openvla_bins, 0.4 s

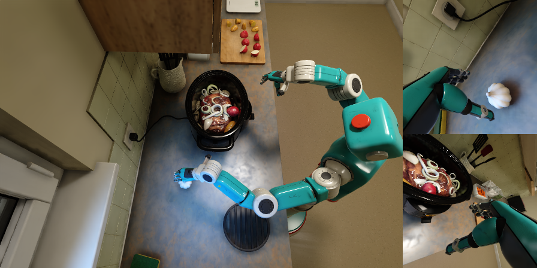R 256 -170 838, 3 45 89, -66 -66 35, 63, tips 10 -8 81, 14 69 82, 3 70 83, -8 70 80, -19 69 68. L -60 164 880, -12 43 89, 98 18 4, 63, tips 10 8 81, 14 -70 82, 2 -70 83, -8 -70 80, -19 -69 67. Camera 958, -2 -45 -89

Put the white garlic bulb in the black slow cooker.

128 128 128 128 128 128 255 128 128 128 128 128 128 128 128 128 128 128 128 128 128 128 126 134 140 128 128 128 255 128 128 128 128 128 128 128 128 128 128 128 128 128 128 128
